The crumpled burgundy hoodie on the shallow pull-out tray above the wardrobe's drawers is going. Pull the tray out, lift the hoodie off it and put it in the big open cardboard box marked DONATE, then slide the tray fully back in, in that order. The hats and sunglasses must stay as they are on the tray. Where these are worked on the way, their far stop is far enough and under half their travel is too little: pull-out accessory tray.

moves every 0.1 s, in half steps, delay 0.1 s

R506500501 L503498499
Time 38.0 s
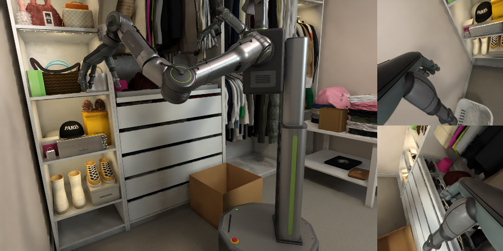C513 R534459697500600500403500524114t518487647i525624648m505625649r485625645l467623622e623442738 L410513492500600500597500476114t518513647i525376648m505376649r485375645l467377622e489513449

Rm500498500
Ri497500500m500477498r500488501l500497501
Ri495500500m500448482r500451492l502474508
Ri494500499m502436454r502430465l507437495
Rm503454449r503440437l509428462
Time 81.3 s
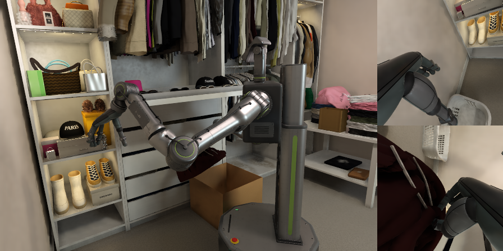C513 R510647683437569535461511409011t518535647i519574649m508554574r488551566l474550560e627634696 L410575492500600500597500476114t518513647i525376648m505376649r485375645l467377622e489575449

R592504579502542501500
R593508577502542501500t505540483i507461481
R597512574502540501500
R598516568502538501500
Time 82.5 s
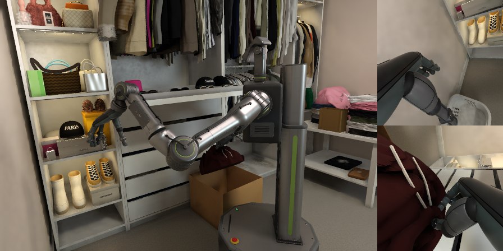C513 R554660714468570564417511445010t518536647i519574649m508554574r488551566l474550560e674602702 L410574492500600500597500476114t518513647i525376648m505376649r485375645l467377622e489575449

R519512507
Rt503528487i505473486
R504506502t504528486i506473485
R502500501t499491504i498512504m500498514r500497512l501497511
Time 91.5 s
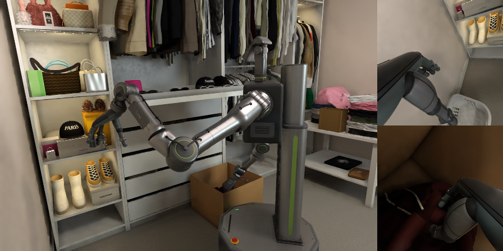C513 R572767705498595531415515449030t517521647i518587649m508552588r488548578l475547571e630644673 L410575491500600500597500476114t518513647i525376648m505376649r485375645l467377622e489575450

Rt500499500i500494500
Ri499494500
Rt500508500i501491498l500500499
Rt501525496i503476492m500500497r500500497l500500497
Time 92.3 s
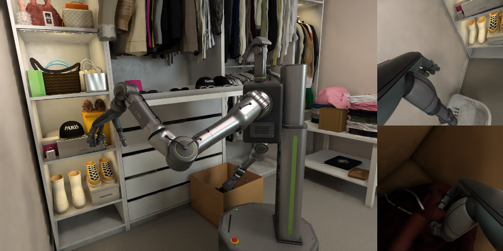C513 R572768706497596529416513448020t519527647i518579649m508552585r488548575l475547568e629644674 L410575491500600500597500476114t518513647i525376648m505376649r485375645l467377622e489575450

Rt503538487r500500497l500501497
Ri508458481m500500496r500501497l500500497
hold
Rm500500496r500501497l500501497
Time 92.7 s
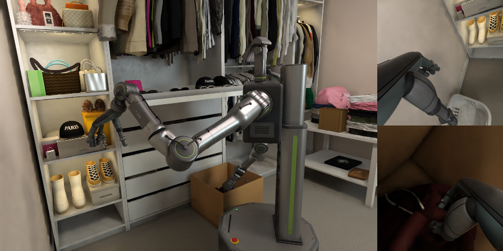C513 R572768706497596529416513448019t519529647i518579649m508552580r488548571l475548564e628644674 L410575491500600500597500476114t518513647i525376648m505376649r485375645l467377622e489575449

hold
Rm500501497r500501497l500501498
hold
hold
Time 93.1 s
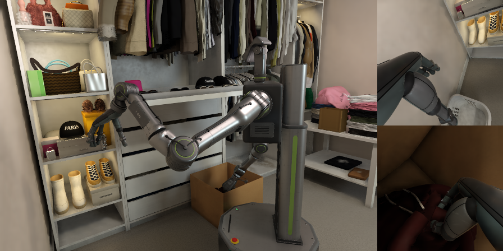C513 R572768706496596529416512448018t519530647i518579649m508553576r488550568l474549561e628644674 L410575491500600500597500476114t518513647i525376648m505376649r485375645l467377622e489575449

R504494502t502535488r499502499l500501499
R502484505499500502500
R497468505501502503500
R490454506
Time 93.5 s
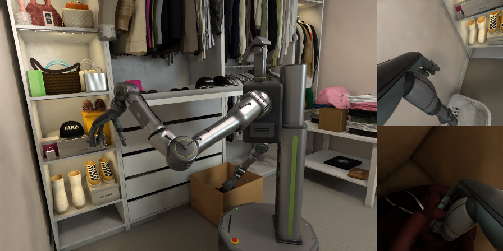C513 R572767706496596529416512448018t519529647i518577649m508553575r488551567l474550560e629644675 L410575492500600500597500476114t518513647i525376648m505376649r485375645l467377622e489575449

R489442503502504501500t502537486
R487432507502506501500
R485424508504506502500
R484422510504506505500
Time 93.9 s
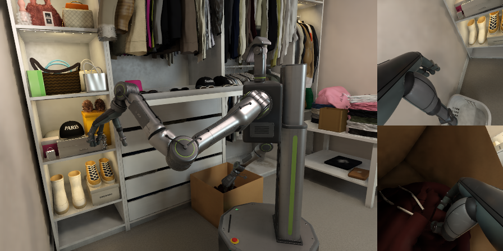C513 R570757707497596529414512450018t517529647i519575648m508553575r488551567l474550560e638642674 L410574492500600500597500476114t518513647i525376648m505376649r485375645l467377622e489575449

R483424507504506505500t506538486i507463482
R485428508504506505500
R485434508505506503500
R487442507505504503500
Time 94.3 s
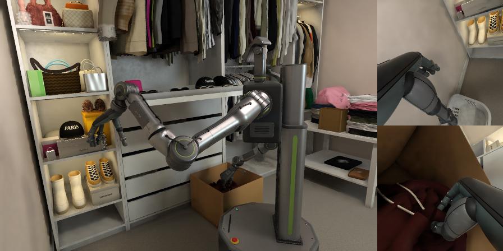C513 R567744709496595532412512453017t517529647i518574648m508553575r488551567l474550560e647638675 L410574492500600500597500476114t518513647i525376648m505376649r485375645l467377622e489575449

R488452505505504503500
R491460504i507465483
hold
R499486502
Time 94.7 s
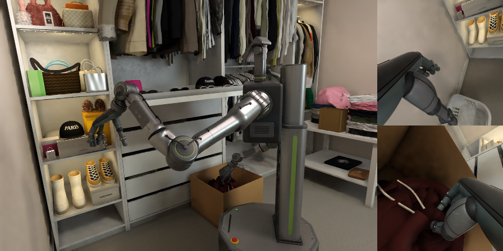C513 R565737710496594534411512455016t518529647i518574648m508553575r488551567l474550560e651636676 L410574492500600500597500476114t518513647i525376648m505376649r485375645l467377622e489575449

hold
hold
R501508498
R502522496500502500500
R505538496
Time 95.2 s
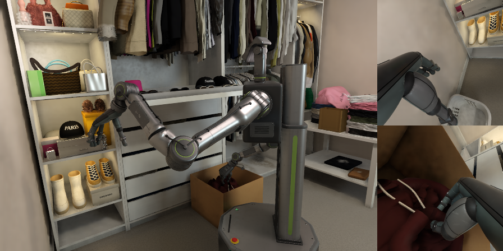C513 R565736710496594534411512455015t518530647i518574648m508553575r488551567l474550560e651636676 L410574492500600500597500476114t518513647i525376648m505376649r485375645l467377622e489575449

R506546496498504499500
R507552495498504499500t507536486
R509554491496504498500
R512552490
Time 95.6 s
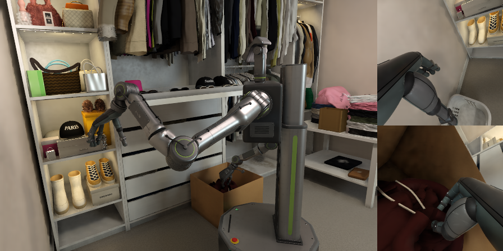C513 R565744710497594533411512457015t517531647i518574648m508553575r488551567l474550560e647638675 L410575492500600500597500476114t518513647i525376648m505376649r485375645l467377622e489575449

R514548491496502498500
R514546489495502497500
R514544489495502497500
R514542491495502497500
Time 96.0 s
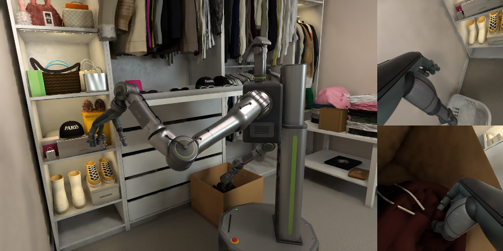C513 R567754708498595531410512457014t517531647i519574648m508553575r488551567l474550560e641641673 L410575492500600500597500476114t518513647i525376648m505376649r485375645l467377622e489575449

R513540493495502497500
R510534494
R509530496497502496500t505527491i505474489
R504518497t501509498i501491497
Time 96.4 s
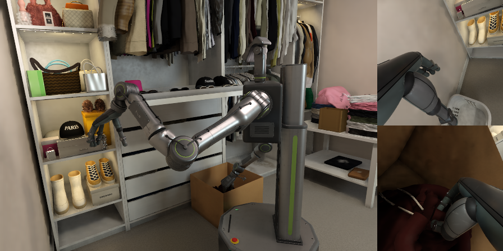C513 R569761707499596528410512457014t519531647i518573648m508553575r488551567l474550560e635643673 L410575492500600500597500476114t518513647i525376648m505376649r485375645l467377622e489575449

Rt499499500i499500500
Rt499499500i499500500
Ri500501500
R503500499t500497500i500505500m500500502r500499502l500499502
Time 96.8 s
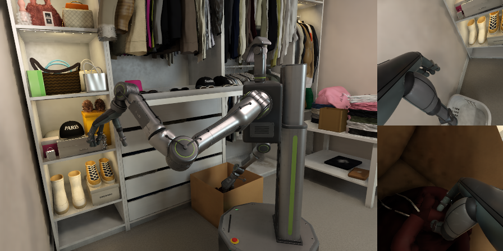C513 R570764706501596527410513458015t519531647i519574648m508553575r488551567l474550560e633644673 L410575492500600500597500476114t518513647i525376648m505376649r485375645l467377622e489575449

Rt500495500i499507500m500498503
Rt499492501i499511501m500499508r500500504l501497504
Rt499490501i499512501m499499508r500500505l501499503
Rt499494501m499500507r500499504l501498506
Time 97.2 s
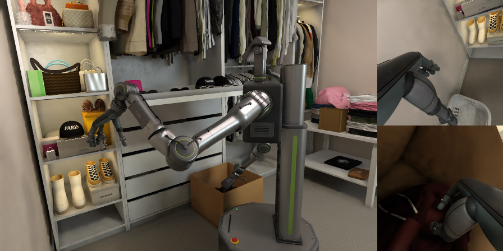C513 R570764706501596527410513458023t519526647i518581648m508551579r488550569l474549563e633643673 L410575492500600500597500476114t518513647i525376648m505376649r485375645l467377622e489575449

Rt500498500m499500505r500499503
R500498500t500501500i500503500m500500504r500500502l501499505
Ri500503500r500500502l500500502
Rr500500502l500500502
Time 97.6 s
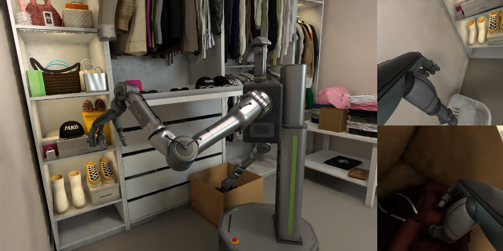C513 R570764706501596527410513458032t518520648i518590649m507551587r488550574l475546569e633643673 L410575492500600500597500476114t518513647i525376648m505376649r485375645l467377622e489575449

Rr500500502
Rr500499502l501500501
hold
Rr500499501
Rr500499501
Ri499501501r500499501
Rt500501501
hold
R500498500t500500501i499503500 L503496504t500499501i500502501m500502500r500502500l500501501
R498486499t500499500i499504500 L508494524499508506500t500495501i500505501m500505500r500505500l500503502
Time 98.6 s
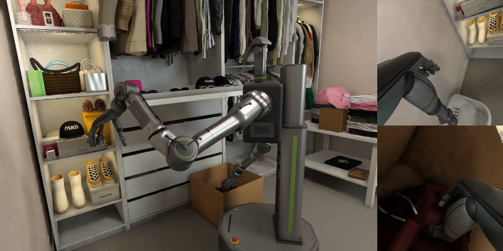C513 R570764706501596527410513458033t518520649i518591650m507551588r488548578l475546571e633643673 L410575492500600500597500476114t518513647i525376648m505376649r485375645l467377622e489575449

R497470496 L514492548499516511500t500496501r500505500
R496452495i500503499 L522488576498524517500t500495501i500505500m500505500r500505500l500503501
R496442494i500501499 L527484592496528521500t500495500i500504500m500505500r500505500l500504502
R496432495i500499500 L533482607498532526500t500495500i500504500m500505500r500505500l500505502
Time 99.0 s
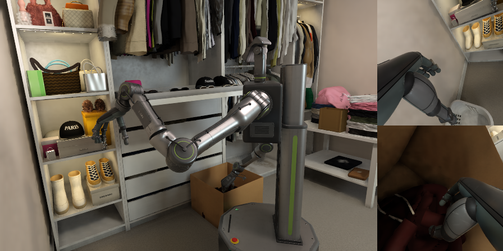C513 R569758706501596527410513458036t518519648i517594649m507551588r488548578l475546571e637642673 L412573500493600499594506467107t518507648i525383649m505381649r485381645l467383625e489577451

R497422496499500502500i500498500 L536482613499534529500t500497500i500504500m500505500r500505500l500505502
R499410502 L540482615502534530500t500496500i500504500m500505500r500505500l500505502
R499400502 L542480616504534531500t500496500i500504500m500505500r500505500l500505502
R498394504 L543478617507532530500i500504500m500505500r500505500l499505501
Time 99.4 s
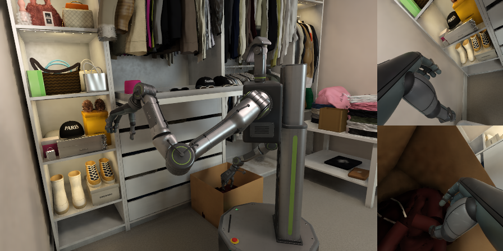C513 R569744705500596527410512458035t518519648i517593649m507551588r488548578l475546571e648638673 L417570520476597501583522449096t518501648i525388650m505388649r485388645l468393629e487584459

R498392504 L545478618510532532500t500496500i500504500m500505500r500505500
R498392504 L548478617513530531500t500496500i500504500m500505500r500505500l500503500
R498392504 L551476616516530531500i500504500m500505500r500505500l500503499
R498392504 L553474615520528531500t500496500i500504500m500505500r500505500l500504500
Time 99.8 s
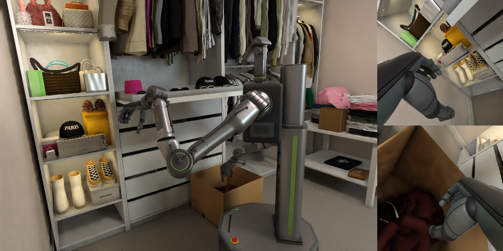C513 R568725706500596527410512458035t518519648i517593649m507551588r488548578l475546571e658632677 L425566541459590513566540437085t518497648i525393649m505394649r485394645l467398630e486593469

R498392504 L554472613523528530500t500496500i500504500m500505500r500505500l500504500
R498392504 L558472611527526527500i500504500m500505500r500505500l500505500
R498394504 L559470609530526524500t500496500i500504500m500505500r500505500
R499402502 L561468608534524522500t500496500i500504500m500505500r500505500l500504500
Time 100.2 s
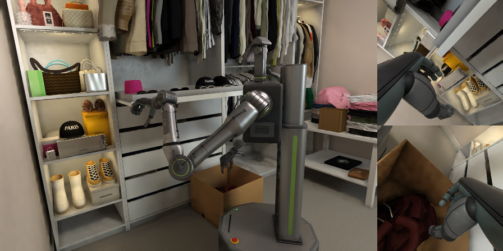C513 R568706706500596527410512458035t518519648i517593649m507551588r488548578l475546571e665623685 L434561562447579532547559434076t518493648i525398649m505400649r485400645l467404630e486604483

R499412502 L561468604536524518500t500496500i500504500m500505500r500505500l500505500
R499428502 L563466600539522516500t500496500i500504500m500505500r500505500l500505500
R502444501 L562466597539522511500t500496500i500504500m500505500r500505500l500504500
R500466500 L562468590539520507500t500496500i500505500m500505500r500505500l500505500
